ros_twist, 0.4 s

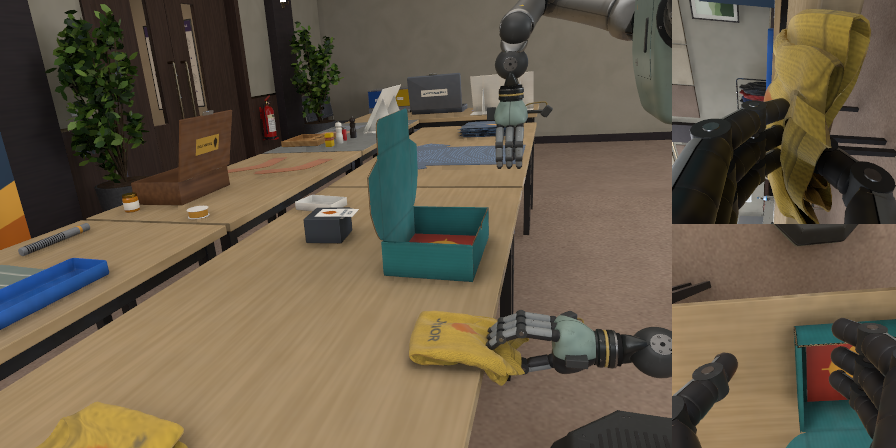R 385 -179 214, 0 0 -100, 0 100 0, 73, tips 0 -46 146, 23 44 147, 0 44 146, -23 44 147. L 366 389 13, 100 6 -1, -1 0 -100, 4, tips 0 17 146, 23 -5 147, 0 -5 148, -23 -5 148. Base. Camera 297 1179 480, 38 -88 -30, -92 -37 -9

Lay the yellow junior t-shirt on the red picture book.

right_twist: {linear: {x: 0.000, y: 0.000, z: 0.000}, angular: {x: 0.00, y: 0.00, z: 0.00}}
right_gripper: {position: 0.073}
right_thumb: {thumb_x: 0.000, thumb_y: 0.000, thumb_z: 0.000}
right_index: {index_x: 0.000, index_y: 0.000, index_z: 0.000}
right_middle: {middle_x: 0.000, middle_y: 0.000, middle_z: 0.000}
right_ring: {ring_x: 0.000, ring_y: 0.000, ring_z: 0.000}
left_twist: {linear: {x: -0.010, y: 0.001, z: 0.005}, angular: {x: 0.00, y: 0.00, z: 0.00}}
left_gripper: {position: 0.000}
left_thumb: {thumb_x: 0.000, thumb_y: -0.026, thumb_z: -0.013}
left_index: {index_x: 0.000, index_y: 0.007, index_z: -0.008}
left_middle: {middle_x: 0.000, middle_y: 0.011, middle_z: -0.007}
left_ring: {ring_x: 0.000, ring_y: 0.011, ring_z: -0.007}
cmd_vel: {linear: {x: 0.000, y: 0.000}, angular: {z: 0.000}}
